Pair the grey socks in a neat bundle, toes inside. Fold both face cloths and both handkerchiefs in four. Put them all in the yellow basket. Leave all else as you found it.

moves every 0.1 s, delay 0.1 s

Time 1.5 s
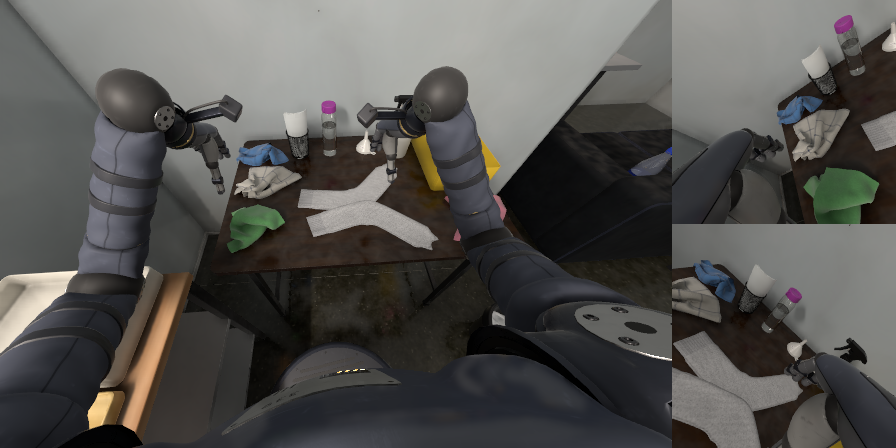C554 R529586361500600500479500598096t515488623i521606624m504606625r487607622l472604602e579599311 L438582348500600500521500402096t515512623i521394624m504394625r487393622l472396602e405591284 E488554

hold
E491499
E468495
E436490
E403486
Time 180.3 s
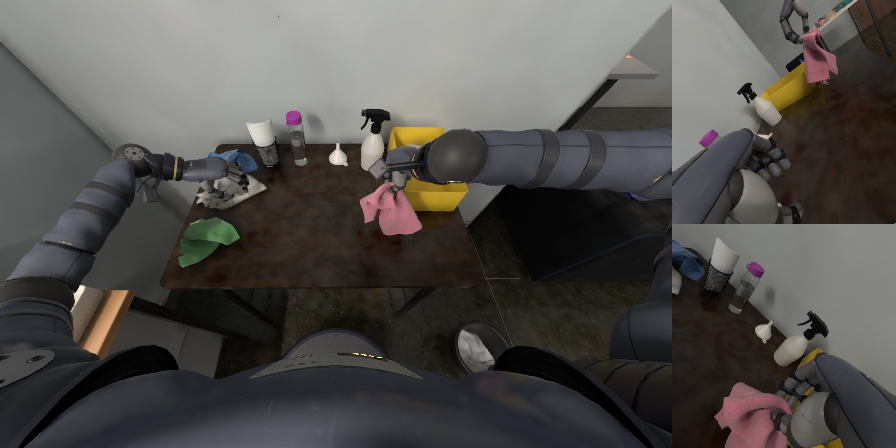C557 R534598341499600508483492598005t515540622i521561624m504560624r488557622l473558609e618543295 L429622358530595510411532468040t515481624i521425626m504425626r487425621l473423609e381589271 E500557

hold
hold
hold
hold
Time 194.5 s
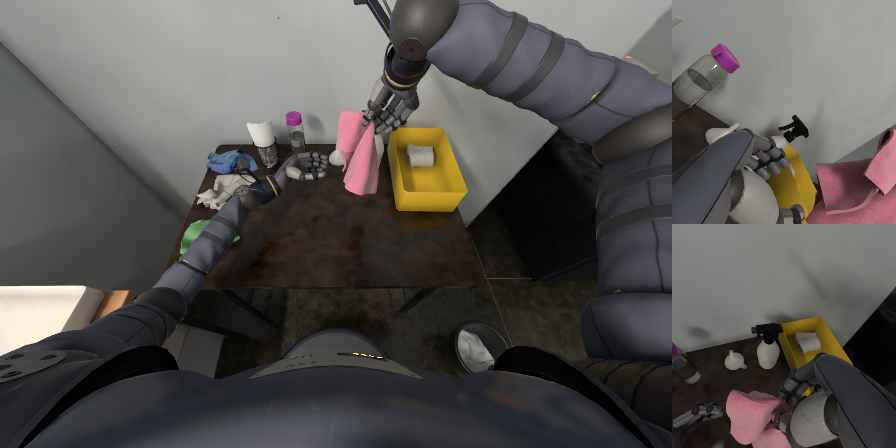C557 R519569363456589507558523578004t516540622i521559625m505559624r488556622l473557609e598541310 L492609370600493495495500400044t515483624i521424625m504424626r487423621l472421609e414616274 E500557

R498494502500483500500 L502502502500499496500
R498494502500482501500 L503502503499500496500
R498494503500482501500 L503502503500500496500
R497495502500482500500 L502502503500500496500
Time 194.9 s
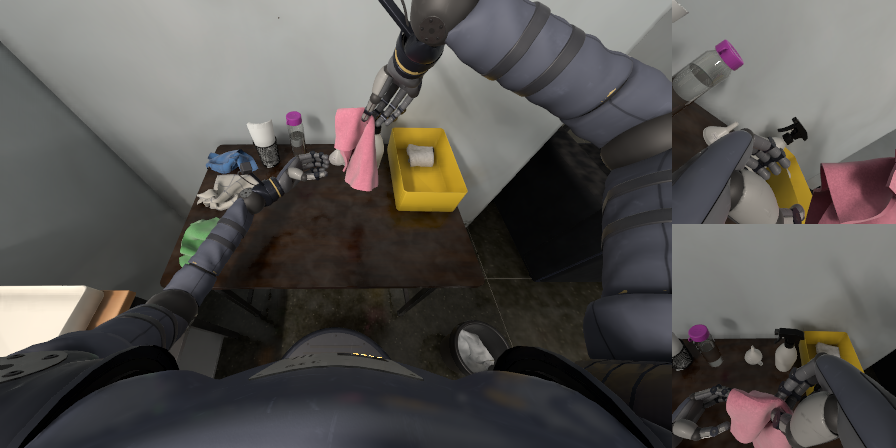C557 R518566363455589495535523591004t517540622i521559625m505558624r488556622l473557609e600542309 L493610371599487495495500400044t515483624i521424625m504424626r487423621l472421609e419618274 E500557

R497494502500483500500 L502502502500500496500
R497494502500483500500 L502501503500500496500
R497494502501482500500 L503502502500500496500
R497494502501482501500 L503502503500499496500
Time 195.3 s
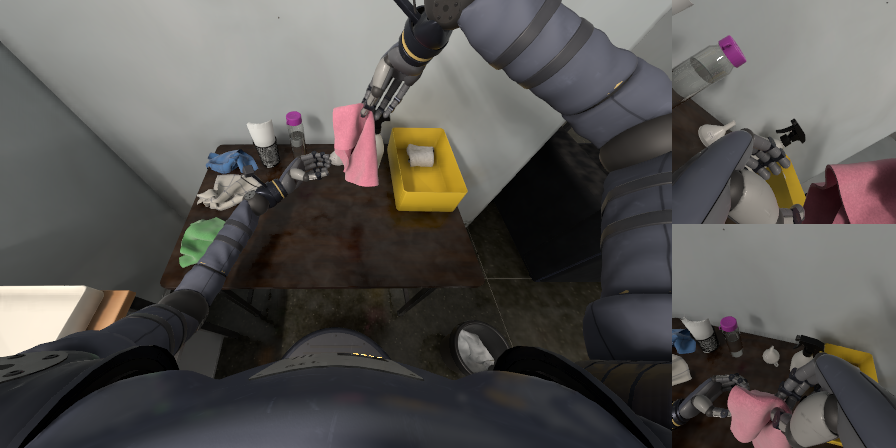C557 R517564364458589484513523597004t517540622i521559625m505558624r488556622l473557609e600543309 L494610372598482495495501400044t515483624i521424625m504424626r487423621l472421609e422619274 E500557

R497494502500483501500 L502503503499499496500
R497494502500483500500 L502502502499500496500
R496494502500482500500 L502502502500500497500
R496494502500482500500 L502502503500500497500
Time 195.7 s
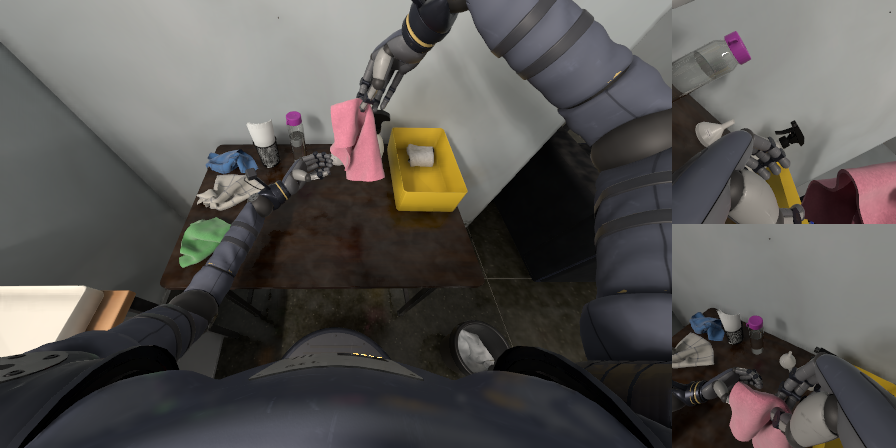C557 R515561364464589472483523596004t517540622i521559625m505558624r488556622l473557609e598544310 L495611374597475496496500400044t515483624i521424625m504424626r487423621l472421609e428620275 E500557

R497494502500482500500 L503502503500500496500
R497495501500482500500 L503501502500500496500
R497494501500483500500 L502501502500500496500
R496494502501483500500 L503502503500500496500
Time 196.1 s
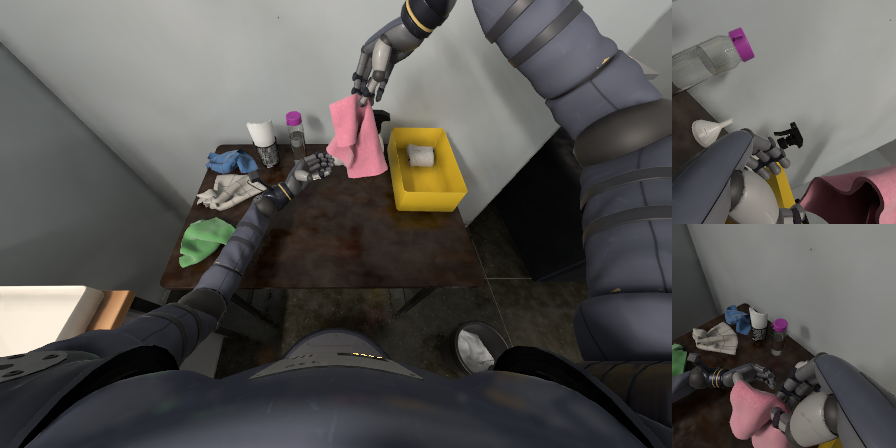C557 R514559365472589464460523589004t518540622i521559625m505558624r488556622l473557609e594544312 L495612375595470496496500400044t515483624i521424625m504424626r487423621l472421609e431621275 E500557

R496494502501482500500 L503502503500499496500
R497494501500483500500 L502502502500499496500
R497495501500485500500 L502502502500500497500
R497496501500488500500 L502501502500500498500
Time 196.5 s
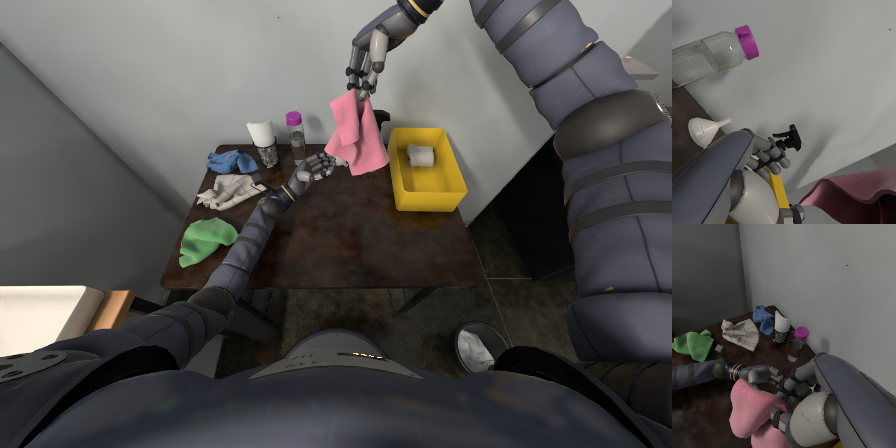C557 R513556365482589459438522575004t518540622i521559625m505558624r488556622l473557609e588543315 L496613376593465497497500400044t515483624i521424625m504424626r487423621l472421609e435621276 E500557

R498497500500492500500 L501501501500500498500
R499498500500496500500
hold
hold
